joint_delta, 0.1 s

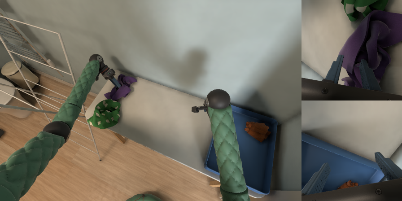R joints 26 14 -28 101 19 -116 82, 750 -129 182, 7 -8 -99, 78 62 0, 95. L joints 31 29 -3 56 65 -107 -22, 800 499 67, -17 -65 -74, 18 72 -67, 35. Torso joints 932. Base. Camera 368 -44 953, 41 27 -87, 43 -90 -8

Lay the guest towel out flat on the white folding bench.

R500500500499500500500500 L499497498497498505499500 B500500500
